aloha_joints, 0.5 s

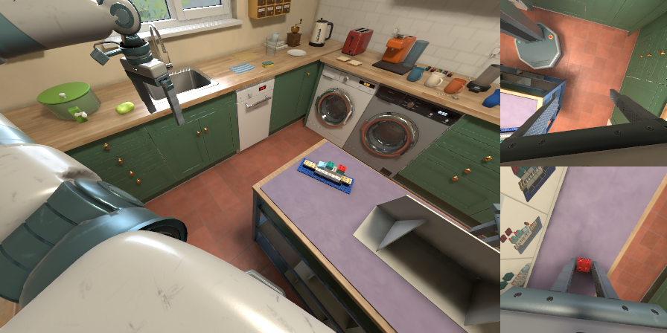R joints 77 50 -100 53 -84 69 -84, 683 -563 882, 0 0 -100, 100 -7 0, 41. L joints 13 105 -4 116 107 -92 25, 400 542 1204, 0 0 -100, 0 100 0, 128. Torso joints 815. Base. Camera 121 39 1534, 54 32 -78, 51 -86 0
[0.227, 1.830, -0.062, 2.032, 1.874, -1.606, 0.431, 1.00, 1.349, 0.869, -1.745, 0.919, -1.473, 1.212, -1.458, 0.32, 0.815, 0.000, 0.000, 0.000]

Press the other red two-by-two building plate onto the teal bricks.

[0.227, 1.830, -0.063, 2.032, 1.874, -1.606, 0.431, 1.00, 1.348, 0.875, -1.742, 0.928, -1.472, 1.205, -1.456, 0.01, 0.815, 0.000, 0.000, 0.000]
